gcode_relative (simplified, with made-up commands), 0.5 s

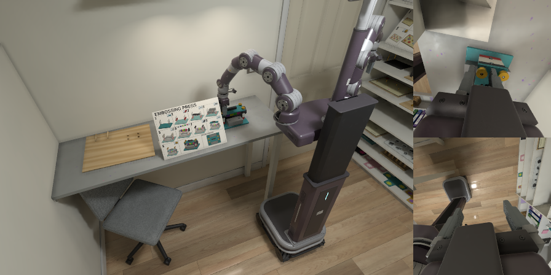R 230 -469 329, 0 -1 -100, 0 -100 1, 94. L 471 383 117, 0 0 -100, 100 0 0, 35. Base. Camera -841 918 1094, 73 -22 -65, -34 -94 -5

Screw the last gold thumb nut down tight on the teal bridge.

T2 G91 G1 X0.5 Y-0.6 Z-0.3 A-0.3 B0.4 C56.1 S34.9
